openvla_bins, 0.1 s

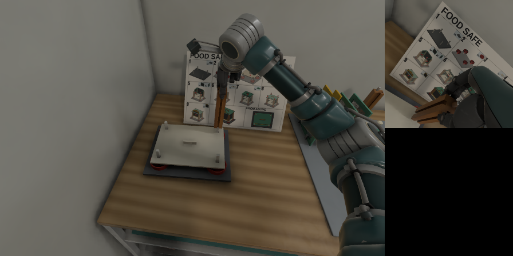R 96 -118 593, 0 73 68, 9 -68 73, 18, tips 15 28 124, 23 61 125, 6 61 125, -10 42 56, -22 42 51. Base. Head -7 44. Camera 563, 0 -71 -70

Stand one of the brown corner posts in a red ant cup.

128 129 129 128 128 128 9 128 128 128 128 128 128 128 128 128 128 128 128 128 128 128 128 128 128 128 128
